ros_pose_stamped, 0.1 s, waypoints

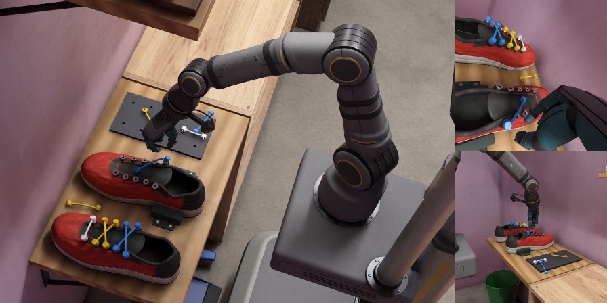R 472 40 129, -17 -12 -98, 80 57 -20, 7, tips 13 25 104, 13 53 105, 5 37 63. Base. Camera 217 901 1515, 7 -54 -84, -95 -30 11
pose: {position: {x: 0.4722, y: 0.0402, z: 0.1289}, orientation: {x: -0.456, y: -0.884, z: 0.090, w: 0.048}}
gripper: {position: 0.0070}
thumb: {thumb_x: 0.0127, thumb_y: 0.0255, thumb_z: 0.1044}
index: {index_x: 0.0130, index_y: 0.0533, index_z: 0.1052}
middle: {middle_x: 0.0055, middle_y: 0.0368, middle_z: 0.0626}
base: {forward: 0.0000, left: 0.0000, turn_left: 0.000}

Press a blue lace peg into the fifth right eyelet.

pose: {position: {x: 0.4516, y: 0.0390, z: 0.1289}, orientation: {x: -0.454, y: -0.885, z: 0.091, w: 0.047}}
gripper: {position: 0.0068}
thumb: {thumb_x: 0.0126, thumb_y: 0.0249, thumb_z: 0.1041}
index: {index_x: 0.0129, index_y: 0.0534, index_z: 0.1049}
middle: {middle_x: 0.0055, middle_y: 0.0368, middle_z: 0.0627}
base: {forward: -0.0005, left: 0.0011, turn_left: -0.001}
